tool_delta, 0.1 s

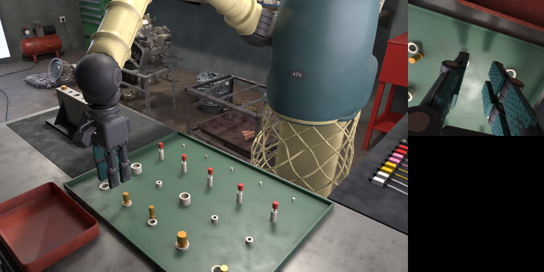R -205 435 624, 0 100 1, -73 -1 68, 30. Camera 522, 0 48 88, 100 0 0

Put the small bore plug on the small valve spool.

R505482516501501500500
